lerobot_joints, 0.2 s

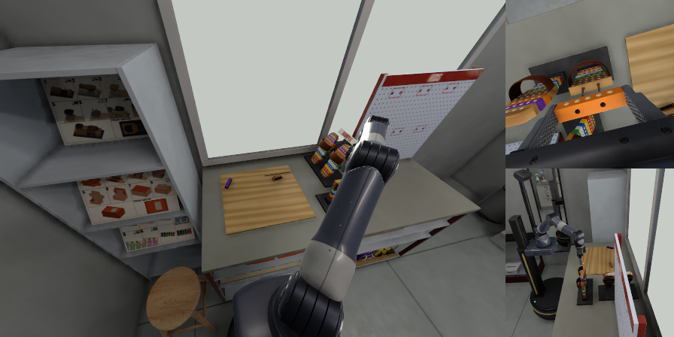R joints 46 62 31 0 87 133, 509 -458 291, -1 1 -100, -3 100 1, 91. Torso joints 592. Base. Head -12 43. Camera 23 134 843, 72 -15 -68, -20 -98 0
{"j1.pos": 45.6, "j2.pos": 62.2, "j3.pos": 30.9, "j4.pos": 0.0, "j5.pos": 87.4, "j6.pos": 132.6, "grip.pos": 83, "t1.pos": 591.9, "forward.pos": 0.0, "left.pos": 0.0, "turn_left.pos": 0.0, "pan.pos": -11.7, "tilt.pos": 42.9}

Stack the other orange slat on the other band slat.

{"j1.pos": 45.5, "j2.pos": 62.5, "j3.pos": 33.1, "j4.pos": -0.2, "j5.pos": 84.5, "j6.pos": 133.8, "grip.pos": 73, "t1.pos": 592.0, "forward.pos": 0.0, "left.pos": 0.0, "turn_left.pos": 0.0, "pan.pos": -11.7, "tilt.pos": 42.9}
